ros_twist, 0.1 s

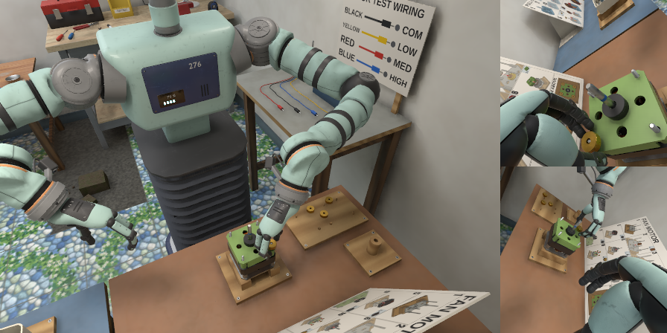R 423 -253 212, 0 0 -100, 51 86 0, 65, tips 12 1 104, 20 78 105, 5 79 105. L 508 30 122, -1 1 -100, -48 88 2, 27, tips 13 -19 104, 20 -59 105, 5 -59 105. Base. Camera 833 -146 664, -69 30 -66, 43 90 -5

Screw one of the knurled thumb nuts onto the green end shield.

right_twist: {linear: {x: 0.000, y: 0.000, z: 0.000}, angular: {x: 0.00, y: 0.00, z: 0.00}}
right_gripper: {position: 0.065}
right_thumb: {thumb_x: 0.000, thumb_y: 0.000, thumb_z: 0.000}
right_index: {index_x: 0.000, index_y: 0.000, index_z: 0.000}
right_middle: {middle_x: 0.000, middle_y: 0.000, middle_z: 0.000}
left_twist: {linear: {x: -0.001, y: -0.004, z: -0.002}, angular: {x: -0.01, y: 0.00, z: 1.96}}
left_gripper: {position: 0.028}
left_thumb: {thumb_x: 0.000, thumb_y: 0.000, thumb_z: 0.000}
left_index: {index_x: 0.000, index_y: 0.000, index_z: 0.000}
left_middle: {middle_x: 0.000, middle_y: 0.000, middle_z: 0.000}
cmd_vel: {linear: {x: 0.000, y: 0.000}, angular: {z: 0.00}}
